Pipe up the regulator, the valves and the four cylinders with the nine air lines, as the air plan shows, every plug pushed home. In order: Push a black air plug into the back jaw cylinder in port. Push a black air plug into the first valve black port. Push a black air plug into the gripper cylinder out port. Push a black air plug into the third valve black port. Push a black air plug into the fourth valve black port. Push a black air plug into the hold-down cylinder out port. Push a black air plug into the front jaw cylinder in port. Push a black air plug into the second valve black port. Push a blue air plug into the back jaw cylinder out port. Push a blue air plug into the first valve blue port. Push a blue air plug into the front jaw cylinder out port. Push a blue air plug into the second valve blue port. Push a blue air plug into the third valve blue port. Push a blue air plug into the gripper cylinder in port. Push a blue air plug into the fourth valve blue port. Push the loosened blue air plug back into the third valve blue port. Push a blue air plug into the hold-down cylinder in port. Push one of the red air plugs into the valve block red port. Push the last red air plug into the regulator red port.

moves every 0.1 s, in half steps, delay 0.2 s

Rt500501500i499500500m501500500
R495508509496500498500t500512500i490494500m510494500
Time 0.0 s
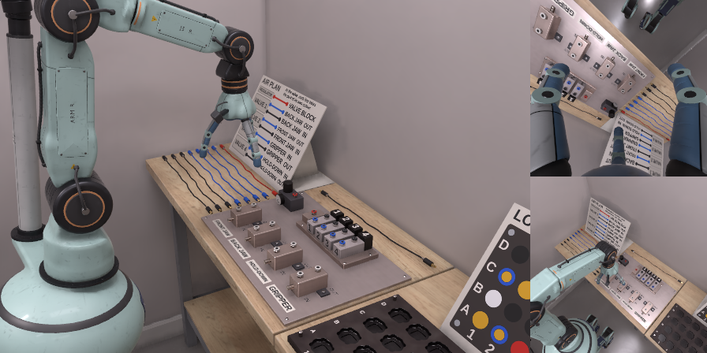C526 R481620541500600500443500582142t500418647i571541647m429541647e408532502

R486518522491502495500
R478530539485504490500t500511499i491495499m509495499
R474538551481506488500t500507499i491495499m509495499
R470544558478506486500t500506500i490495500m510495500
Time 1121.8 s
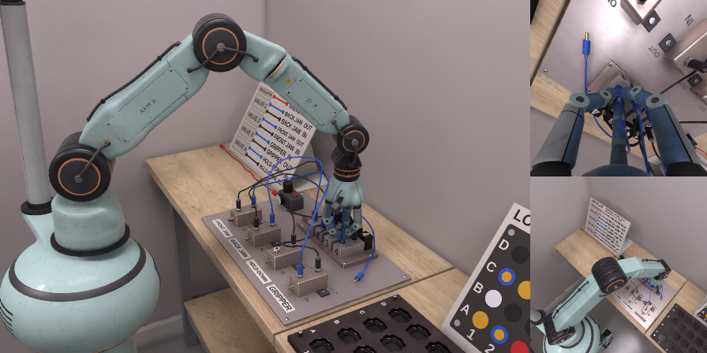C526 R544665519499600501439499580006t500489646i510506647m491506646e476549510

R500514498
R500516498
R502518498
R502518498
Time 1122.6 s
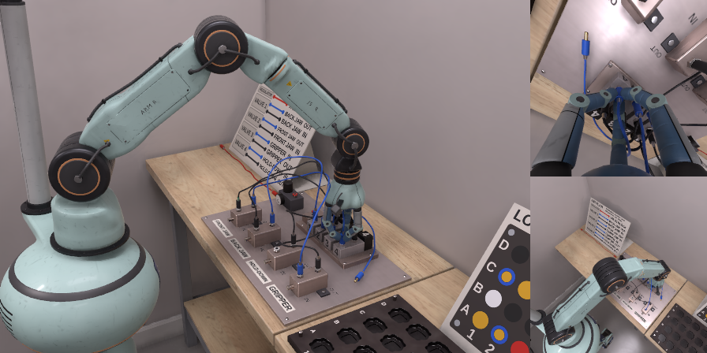C526 R544667519500600501439499580005t500489646i510506646m491506646e477550510

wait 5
R500518496
R500512496
R500510498
R500506498
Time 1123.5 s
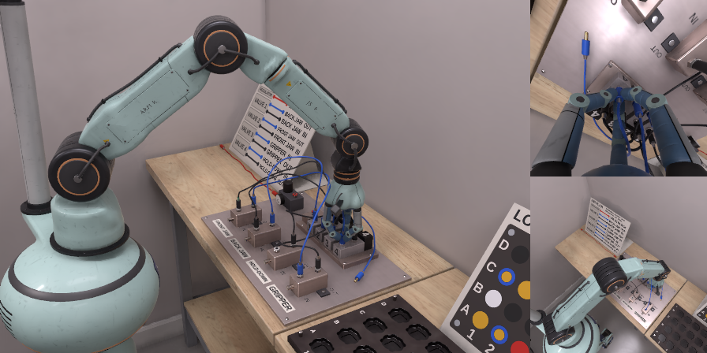C526 R544667519500600501439499579005t500490646i509506646m491506646e477550510

R500502498
R500498496
R500494496
R500492496
hold
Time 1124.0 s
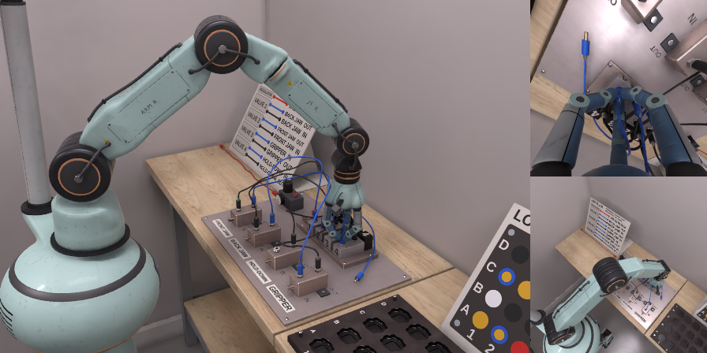C526 R544667519499600501439499580006t500489646i509506646m491506646e476550510

hold
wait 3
R500492498t500522486i472483478m527484478
Rt500510493i485491489m514491489
Rt500496499i502500498m498501498
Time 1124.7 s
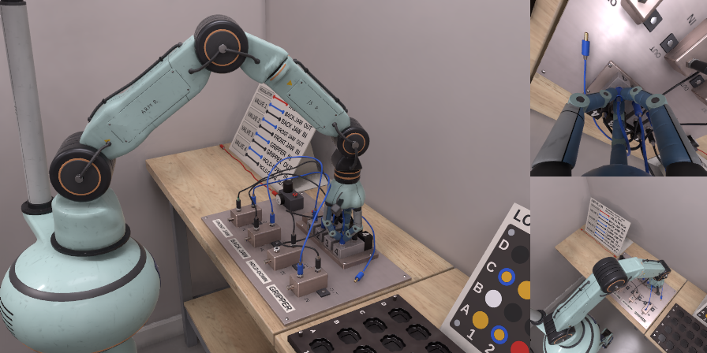C526 R544667518499600501439499580006t500489646i510506647m491506646e476550510

Rt500491500i508504500m492504500
R500492498t500490501i509504500m491505501
Ri508504501m492505501
Rt500498501i503502501m494503501
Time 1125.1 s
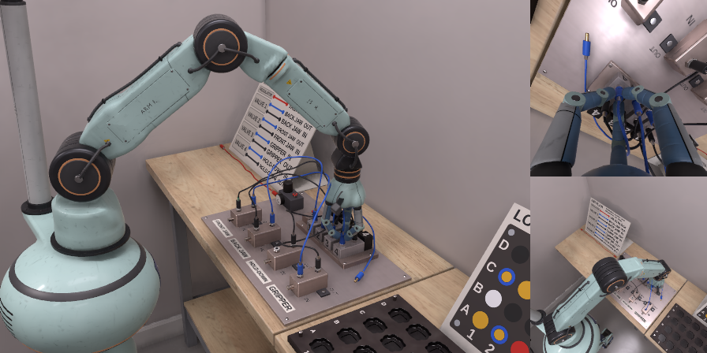C526 R544665518499600500439499580019t500482646i515509646m485509646e476549510

Rm496502500
Rt500501500i499499500
hold
R500490500m500500501
R500470500
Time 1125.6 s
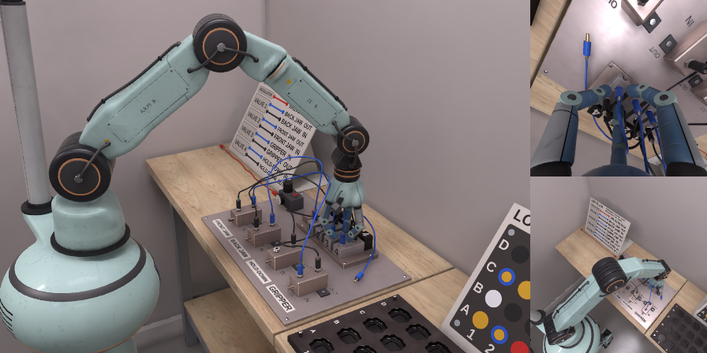C526 R544665518499600500439499580027t500479647i518511647m480512646e476549510

R500456500m501499500
R500452498m502499500
R500450496
R502446496m502499500
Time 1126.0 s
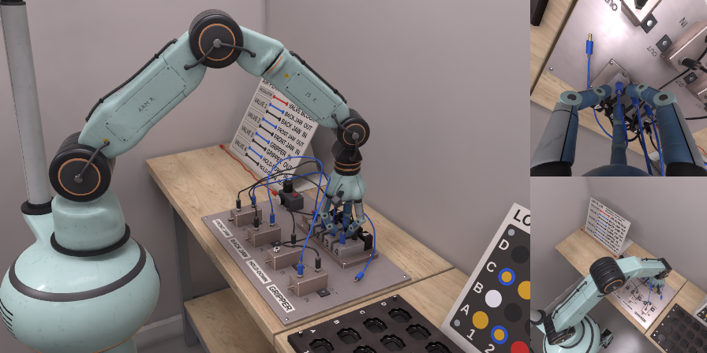C526 R544658518500600500439499579026t500480647i518510647m480511647e473546510

R503438494
R503454488
R505468487
R503486492
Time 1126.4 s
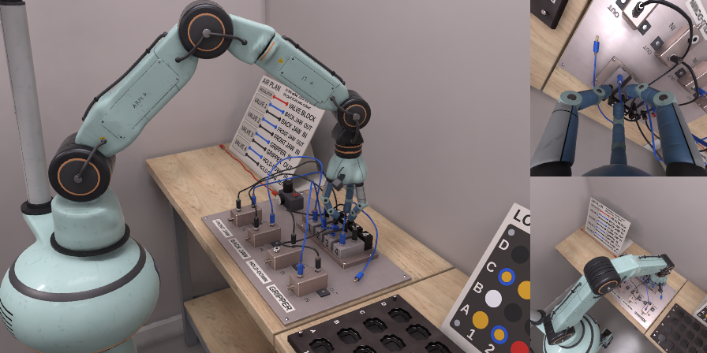C526 R544648517500600500439500579025t500480647i518510647m482510647e469541508

R500496498
hold
hold
R509498489500504500500t500503499i497498499m504498498
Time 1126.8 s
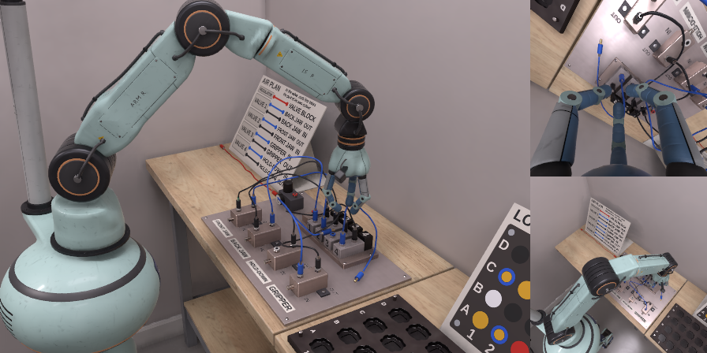C526 R544645515499600500439499580025t500480647i518510647m482510647e468541508

R517496476500510500500t500506498i492496497m508495497
R524494465500516500500t500502499i497499499m503498499
R530496458500520500500t500504499i495497498m505497498
R532498458500524500500t500498501i503502501m497502501
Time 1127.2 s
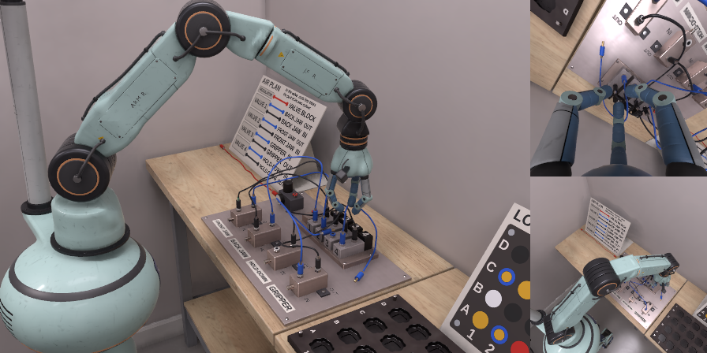C526 R547644512499600500443499582016t500483646i514508645m487508645e470542506

R530502460500530500500
R523510469502530500500m496502502
R521516473502530500500i502501501
R520524478500530502500
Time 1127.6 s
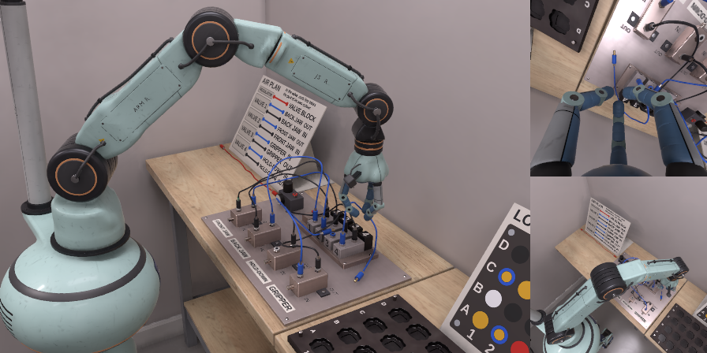C526 R553644503499600501461499592018t500482646i515509646m486508646e475547502

R518530482500532502500
R517532486500530500500
R513532488500530500500
R509530493500530500500
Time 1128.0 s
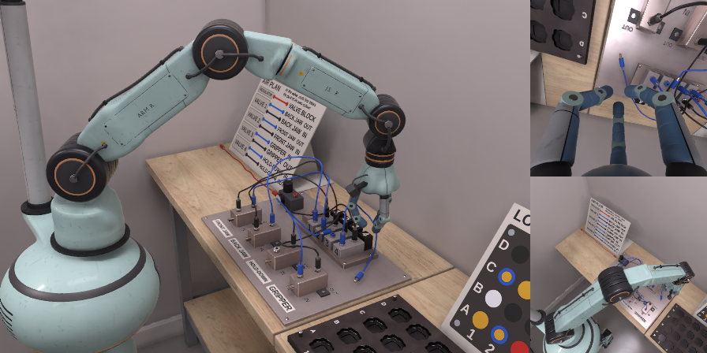C526 R557650499498600502483498598020t500482646i516509646m484509647e479552500

R506528497500530500500
R502526502502530500500
R500524504502530500500
R498522504500532500500
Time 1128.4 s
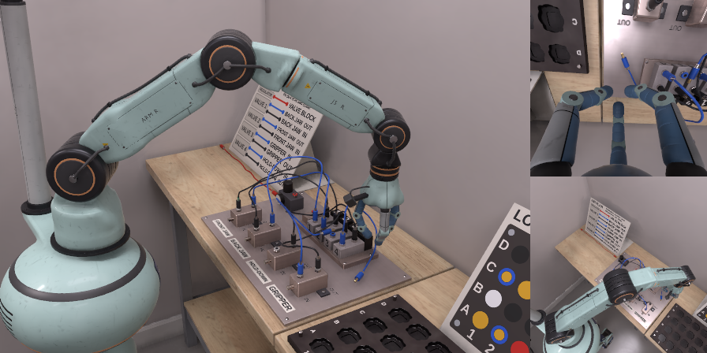C526 R559656498498600503506497600020t500482646i516509646m484509647e482556499

R498524504500532500500
R496524504500530502500
R496526504502530502500
R497526506502530500500
